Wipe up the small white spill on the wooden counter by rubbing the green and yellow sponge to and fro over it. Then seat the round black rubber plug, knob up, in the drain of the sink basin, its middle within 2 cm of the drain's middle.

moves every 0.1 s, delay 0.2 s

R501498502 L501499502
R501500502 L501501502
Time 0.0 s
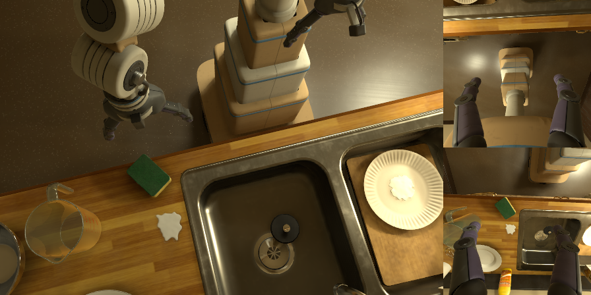C574 R468653303500600500597500524126t500426646i500574647e448567355 L553657354500600500403500476126t500575646i500426647e603581372

R501505502e502507498 L501506502e499508500
R501512502e502515498 L501512501e499515500
R501518502e502521498 L501518501e499521500
R501523501e501524497 L501523502e499524498
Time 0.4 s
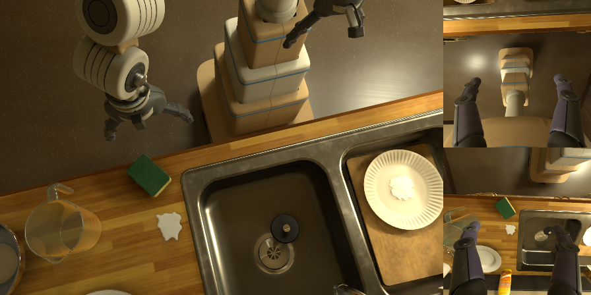C574 R468656303500600500597500524126t500426646i500574647e448570355 L553660354500600500403500476126t500575646i500426647e603584372

R501526501e501525496 L501526502e500526497
R501522502e501523497 L501523502e499523498
R501520502e501522498 L501521502e499522499
R501519502e501522498 L501520502e499522499
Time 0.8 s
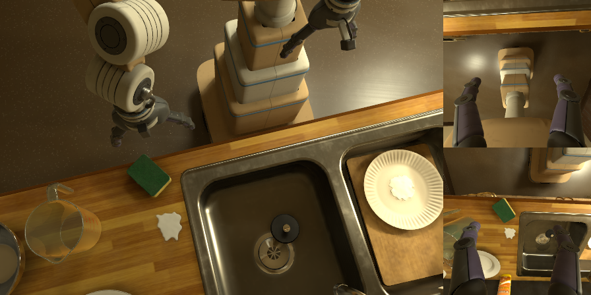C574 R468666303500600500597500524126t500426646i500574647e448579355 L553670354500600500403500476126t500575646i500426647e603593371

R501520502e502522498 L501520502e499523499
R501520501e502522498 L501520502e499522499
R500520501e502522498 L501520502e499522499
R500518502e502522498 L501519501e499521499
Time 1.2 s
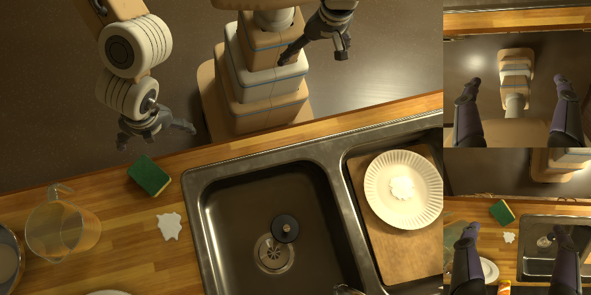C574 R468675303500600500597500524126t500426646i500574647e448588355 L553679354500600500403500476126t500575646i500426647e603603371

R501519502e502522498 L501520501e499522499
R501520502e502522498 L501520502e500522499
R501520502e502522498 L501520502e500522499
R501518502e502522498 L501518502e499521500
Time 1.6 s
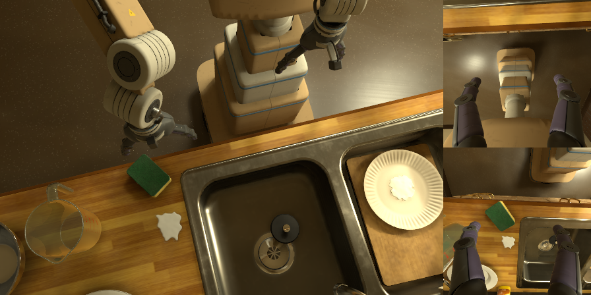C574 R468684303500600500597500524126t500426646i500574647e448596355 L553688354500600500403500476126t500575646i500426647e603612371

R501513501e503520500 L501514501e499518501
R501506501e503512500 L501507501e499511501
hold
hold
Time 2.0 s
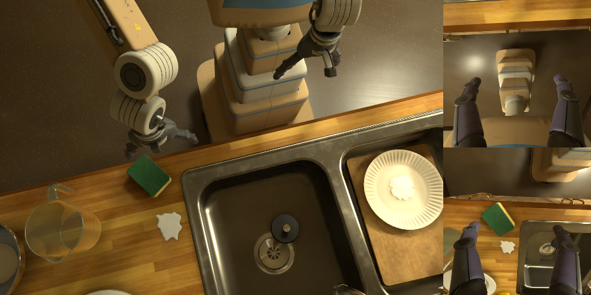C574 R468690303500600500597500524126t500426646i500574647e448604355 L553694354500600500403500476126t500575646i500426647e603619371

hold
hold
L501500502
R498500501498498499500t500505500i500495500
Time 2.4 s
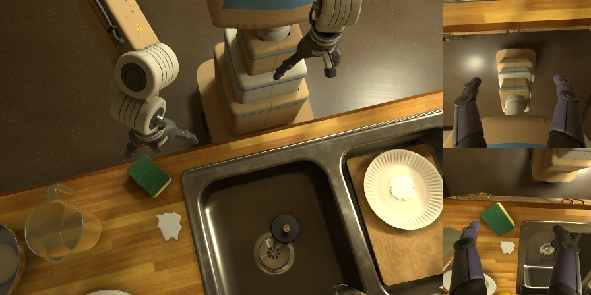C574 R468690303500600500597500524126t500426646i500574647e448603355 L553694354500600500403500476126t500575646i500426647e603618371

R495502500494494497500e479509505
R491503499489490494500t500512500i500489500e462515512
R486505498484486491500t500505501i500496501
R485506497481483489500t500510502i500484503
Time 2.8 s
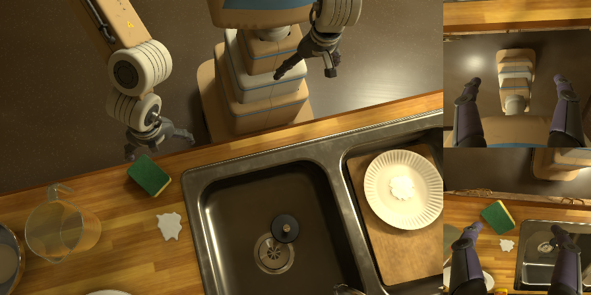C574 R466691302505600492595498531118t500432646i500567647e440606358 L554695354500600500403500476126t500575646i500426647e603619371

R485507497481482489500t500505499i500493499
R487507497481482489500t500507499i500492499
R487507497480483489500t500505499i500495498
R488506498482485490500t500506499i500492499
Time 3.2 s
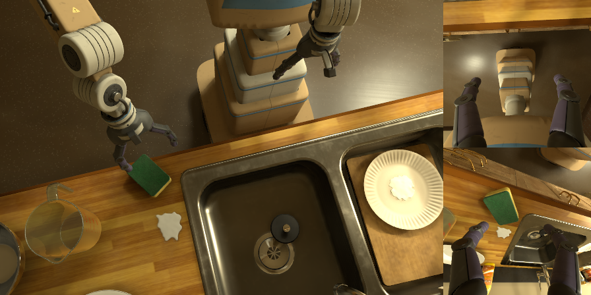C574 R460695300526592470583495556097t500442647i500555648e418620371 L553695354500600500403500476126t500575646i500426647e604619371

R489506498486488492500t500507500i500497500
R492505496489490495500t500507500i500496500e486571502
R493507497491491496500t500501501i500492500e498583491 Le497502500
R488513499t500496500i500499500e503557493
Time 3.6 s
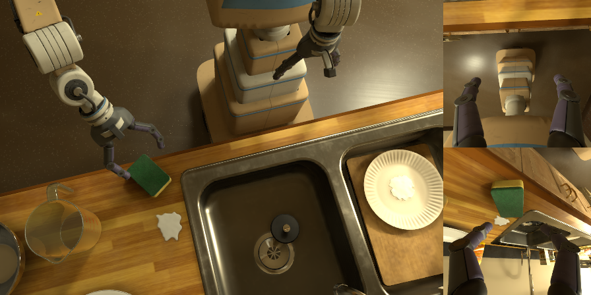C574 R456697297544579458570499571084t500450646i500550647e407646378 L553695354500600500403500476126t500575646i500426647e604619371

R489513497499498499500t500501500i500499500e502516497
R491508500500500501500i500496500e499498504
R497501502t500514499i500480498e499497502
Rt500502500i500498500
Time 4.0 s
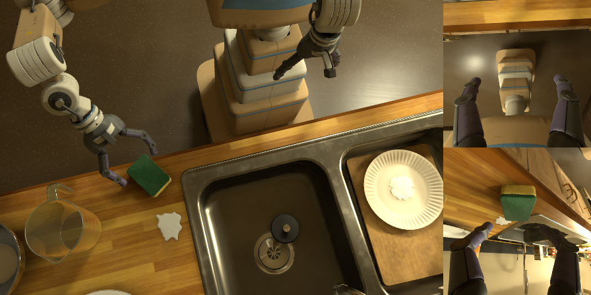C574 R452702296548576457567500574079t500450646i500546647e408661376 L553695354500600500403500476126t500575646i500426647e604619371

Ri500506500
hold
hold
R501497503
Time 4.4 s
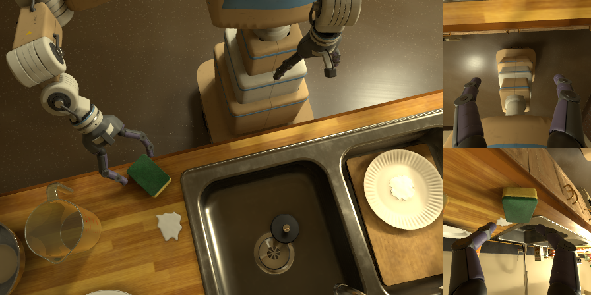C574 R452702296547577457567500574075t500453646i500545647e408661376 L553695354500600500403500476126t500575646i500426647e604619371

R501496504
hold
hold
hold
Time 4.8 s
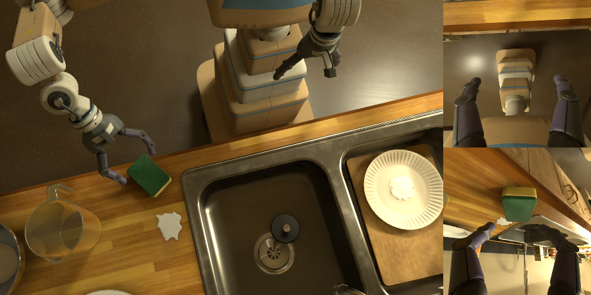C574 R452701296547577457567501574078t500452646i500547647e408661376 L553695354500600500403500476126t500575646i500426647e604619371

R504505500
R507512498e499495499
R508520497500500499500
R507525497
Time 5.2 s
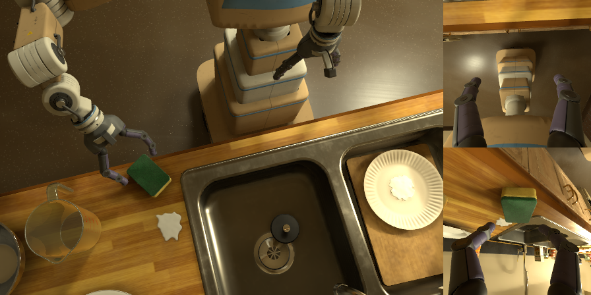C574 R453704295547577457567500574078t500452646i500547647e407661376 L553695354500600500403500476126t500575646i500426647e604619371

R506523497
R504517499t500506500i500494500
R502510501t500512500i500488500
R501504502500500500500i500488500
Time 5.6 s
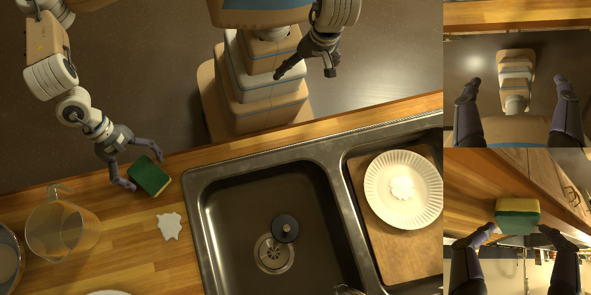C574 R455714294548576457567500574076t500453647i500546647e408664376 L553695354500600500403500476126t500575646i500426647e604619371

R501500502t500511500i500488500
R501500502t500504499i500493499
R500500502t500516496i500476494
R500499502t500527491i500461486
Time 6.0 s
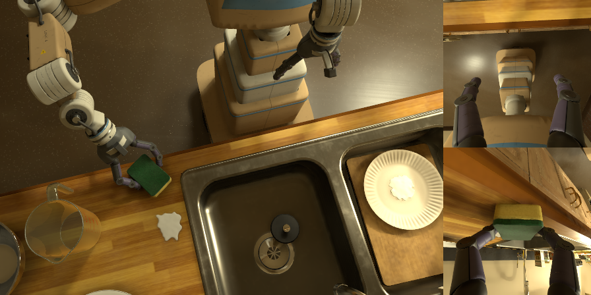C574 R456716293548576457567499574055t500464647i500536647e408664376 L554695354500600500403500476126t500575646i500426647e604619371

R501491501t500530490i500458483
R502483498t500526491i500465485
R505484488500503500500t500518495i500478492
R509491477500505500500t500511498i500488497
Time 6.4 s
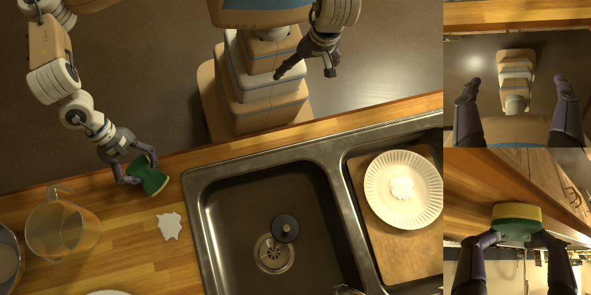C574 R456713293548576457567500574018t500480643i500514642e408663375 L553695354501600500403500476126t500575646i500426647e604619371

R514496466500507500500t500505500i500495500e521515465
R517499458500508500500t500503500i500496500e525508461
R518499454499509501500t500503500i500497500e529505459
R518499453499509501500t500503499i500496499
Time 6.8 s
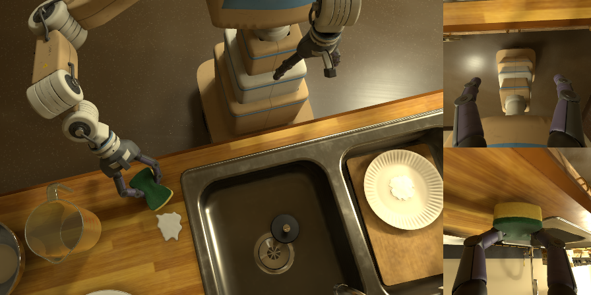C574 R460711279545576454573498568026t500478645i500520646e416668362 L553695354501600500403500476126t500575646i500426647e604619371

R517499454499509501500t500503499i500496499
R517500456499509501500i500495499
R515500462499508501500t500504499i500495499
R511499472499506500500i500495499
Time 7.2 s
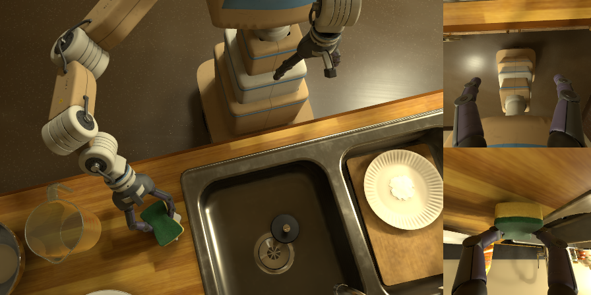C574 R467712259539577449580499559035t500474646i500526647e430669346 L554695354501600500403500476126t500575646i500426647e604619371

R506499485499504500500t500504500
hold
hold
Rt500505499i500493499
